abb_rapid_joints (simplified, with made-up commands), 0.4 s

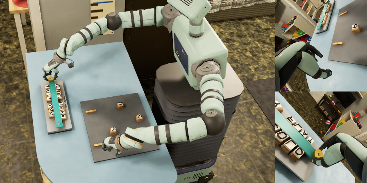R joints 87 36 -68 51 78 -63 55, 743 -151 55, 1 0 -100, 100 5 1, 14, tips 14 21 105, 12 60 105, 5 37 59. L joints 90 92 -90 92 138 -47 -26, 556 379 105, 0 0 -100, -74 67 0, 27, tips 12 -12 104, 13 -67 105, 5 -36 62. Torso joints 180. Base. Camera 764 1157 1308, -25 -65 -72, -96 28 8
T_ROB_R: MoveAbsJ [87.3,35.6,-67.9,51.5,77.6,-63.2,55.2], v10, fine, tool0;
T_ROB_R: g_MoveTo 14.5;
T_ROB_R: Set_thumb [14.2,21.2,104.7];
T_ROB_R: Set_index [12.2,59.8,105.2];
T_ROB_R: Set_middle [5.3,36.6,59.1];
T_ROB_L: MoveAbsJ [89.5,92.1,-90.3,92.1,138.3,-47.2,-26.0], v10, fine, tool0;
T_ROB_L: g_MoveTo 27.4;
T_ROB_L: Set_thumb [12.3,-11.9,104.2];
T_ROB_L: Set_index [12.6,-67.3,105.0];
T_ROB_L: Set_middle [5.3,-36.5,62.3];
Set_torso [180.1];
Set_base [0.0,0.0,0.0];

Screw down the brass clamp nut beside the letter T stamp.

T_ROB_R: MoveAbsJ [87.3,35.5,-67.9,51.3,77.5,-63.1,55.2], v10, fine, tool0;
T_ROB_R: g_MoveTo 13.5;
T_ROB_R: Set_thumb [-4.1,23.2,104.7];
T_ROB_R: Set_index [30.1,56.0,105.3];
T_ROB_R: Set_middle [5.3,36.7,58.5];
T_ROB_L: MoveAbsJ [89.5,92.0,-90.3,92.0,138.4,-47.2,-26.1], v10, fine, tool0;
T_ROB_L: Set_thumb [12.2,-11.6,104.2];
T_ROB_L: Set_index [12.6,-67.5,105.0];
T_ROB_L: Set_middle [4.9,-36.6,62.1];
Set_base [-0.1,0.0,0.0];
